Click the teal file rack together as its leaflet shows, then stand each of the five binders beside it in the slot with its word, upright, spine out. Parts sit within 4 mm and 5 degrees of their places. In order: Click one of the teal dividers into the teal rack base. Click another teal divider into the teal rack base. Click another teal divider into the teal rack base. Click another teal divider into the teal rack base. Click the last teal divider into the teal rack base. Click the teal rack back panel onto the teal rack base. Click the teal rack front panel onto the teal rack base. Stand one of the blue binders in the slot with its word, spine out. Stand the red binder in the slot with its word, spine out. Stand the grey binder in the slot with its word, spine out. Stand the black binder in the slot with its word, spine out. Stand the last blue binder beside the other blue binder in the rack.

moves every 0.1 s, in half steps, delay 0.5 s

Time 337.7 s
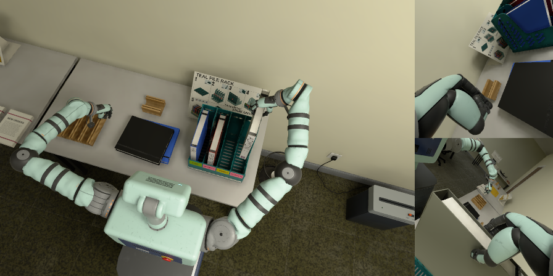C564 R566748397497600501403497525026t512523604i518562605m502561606e583729325 L394803422500600500428500431000t518463567i515460604m506463562e347744341

R502546506
R501546504
R500546500
R499548498
R499550496
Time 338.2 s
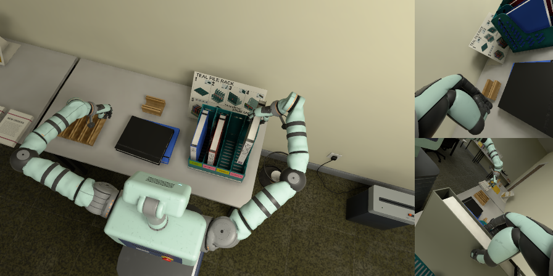C564 R567766399497600501403497526026t512523604i518562605m502561606e587736324 L394803422500600500428500431000t518463567i515460604m506463562e347744341

R498548494
R500544494
R502542493
R502540491
R501540489
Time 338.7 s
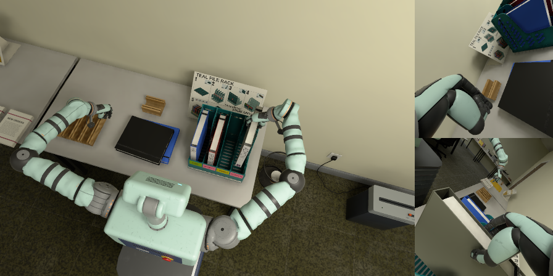C564 R567782401497600501403497526026t512523604i518562605m502561606e589744324 L394803422500600500428500431000t518463567i515460604m506463562e347744341

R499540490
R498540492
R498538494
R499536496
R499526496
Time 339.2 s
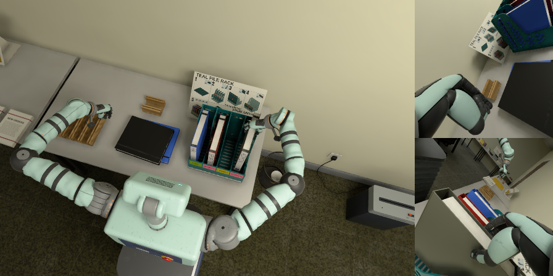C564 R568796400497600502403497526026t512523604i518562605m502561606e591750323 L394803422500600500428500431000t518463567i515460604m506463562e347744341

R499514496
R499502496
hold
hold
hold
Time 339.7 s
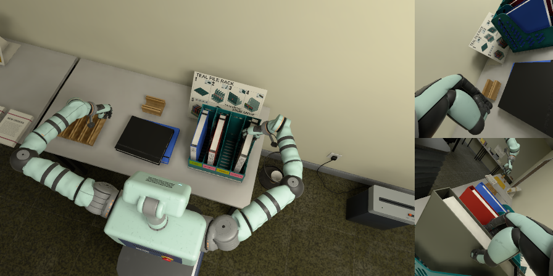C564 R567809399497600501403497526026t512523604i518562605m502561606e592756323 L394803422500600500428500431000t518463567i515460604m506463562e347744341

hold
R498492499
hold
R498492499
hold
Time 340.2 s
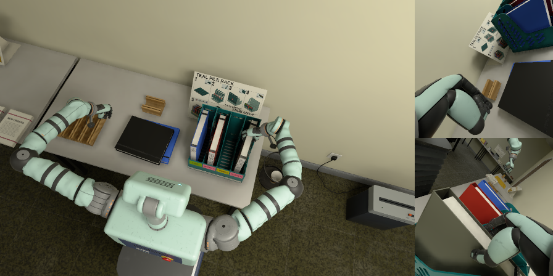C564 R567810399497600502403497526026t512523604i518562605m502561606e592757323 L394803422500600500428500431000t518463567i515460604m506463562e347744341

hold
R498496494500496500500
R498498492500494500500
R498500492500494500500
R498504492500494500500
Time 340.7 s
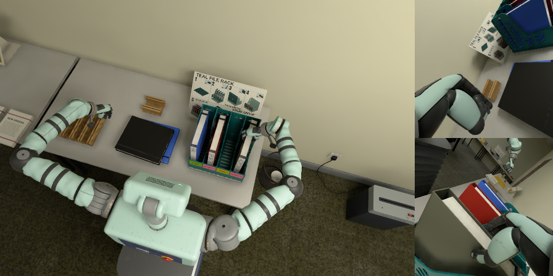C564 R567810399497600501403497526026t512523604i518562605m502561606e592756323 L394803422500600500428500431000t518463567i515460604m506463562e347744341

R498508494500494500500
R499512496
R499514496
R499512496
R499506496502500499500
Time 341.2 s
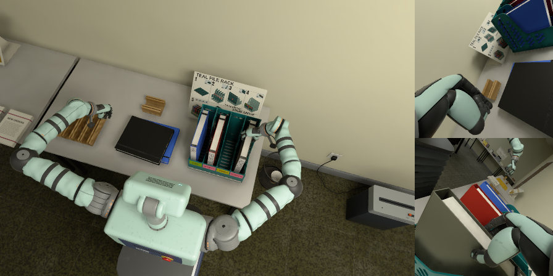C564 R566811398497600501402497522026t512523604i518562605m502561606e592757324 L394803422500600500428500431000t518463567i515460604m506463562e347744341

R499502496t499524491i499491498m502483493
R499500496
hold
hold
hold
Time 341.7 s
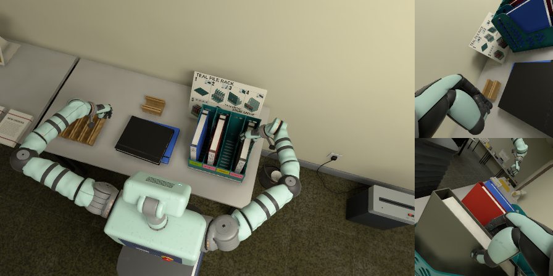C564 R566816398497600501402497520026t512523604i518562605m502561606e591759324 L394803422500600500428500431000t518463567i515460604m506463562e347744341

R501496496
R500492494
R501490496
R501488498
R499488498500502500500t502525490i499492498
R499492496
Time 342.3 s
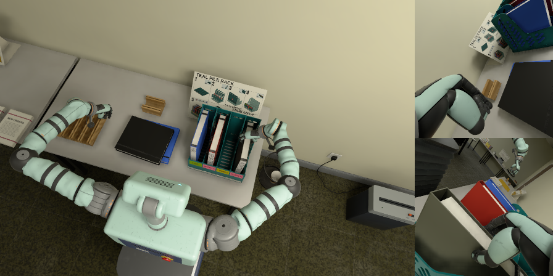C564 R566816398497600502402497520026t511523604i517562605m503561606e591760324 L394803422500600500428500431000t518463567i515460604m506463562e347744341

R501494498500502500500
R501494498500504500500
hold
R501492498500502500500
hold
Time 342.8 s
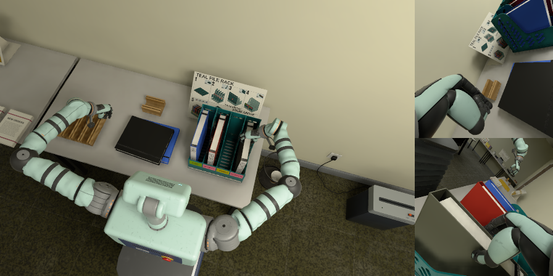C564 R566815398497600501402497521026t511522604i517562605m503561606e592759324 L394803422500600500428500431000t518463567i515460604m506463562e347744341

R499494496502502499500
R499494496
hold
hold
hold
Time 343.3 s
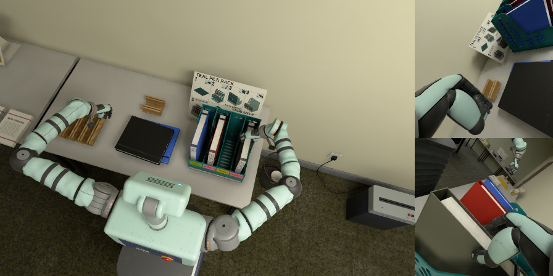C564 R567815398497600501403497523026t511523604i516562605m503561606e592759324 L394803422500600500428500431000t518463567i515460604m506463562e347744341

hold
R499494498t502524491
hold
hold
R501492496499500498500
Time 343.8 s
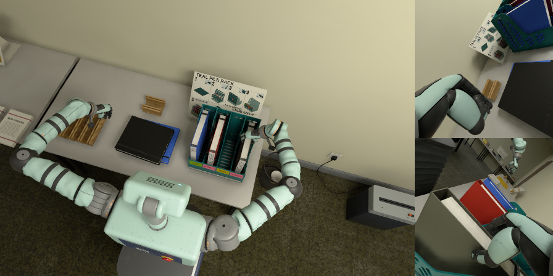C564 R567815398498600502403497524026t511523604i516562605m503561606e592759323 L394803422500600500428500431000t518463567i515460604m506463562e347744341

R501494496
R499496498
R498498499
R499500496
R499500496
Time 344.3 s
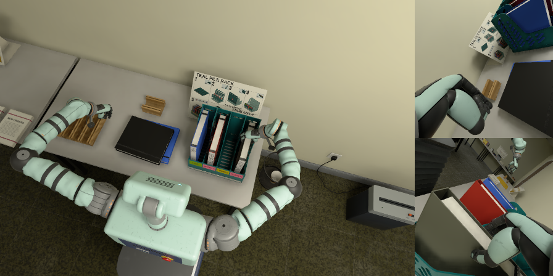C564 R567816398498600502403497524026t512523604i516562605m503561606e592759323 L394803422500600500428500431000t518463567i515460604m506463562e347744341

R501498496
R500498494
hold
hold
hold
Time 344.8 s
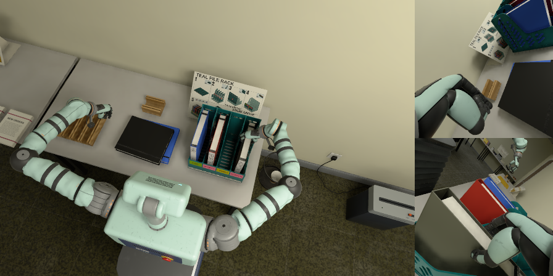C564 R567816398498600501403498524026t512523604i516562605m503561606e592759323 L394803422500600500428500431000t518463567i515460604m506463562e347744341

R501494498
hold
hold
R499494496
hold
hold
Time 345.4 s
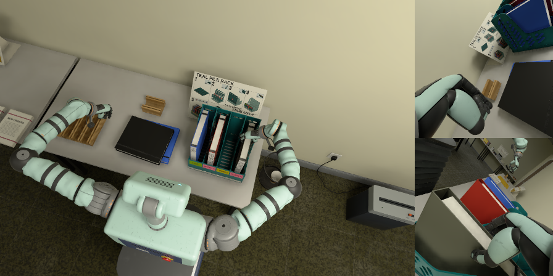C564 R567816398498600501403498524026t512523604i516562604m503561606e592759323 L394803422500600500428500431000t518463567i515460604m506463562e347744341

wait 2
R501498498t501518495i500495500m501488496
Rt500505499i500498500m500496499
R499496496t500499500i500501500m500501500
Rt500499500m500501500
Rt500499500i500502500m500502500
Rt500498500i500502500m500502500
Rt501492499i500506500m500506499
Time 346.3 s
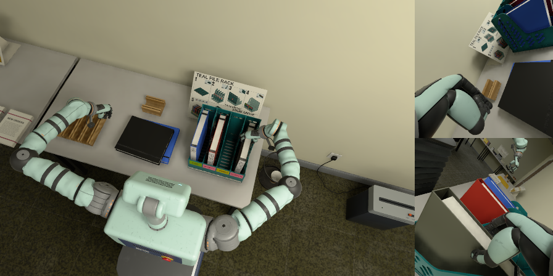C564 R567817398498600501403498524027t512522604i516562605m503561606e592759323 L394803422500600500428500431000t518463567i515460604m506463562e347744341

Rt501491500i501507500
Ri501506500
Ri501502500m501500500
Ri501499500m500499500
R499492496i500497500
R499482496i500497500
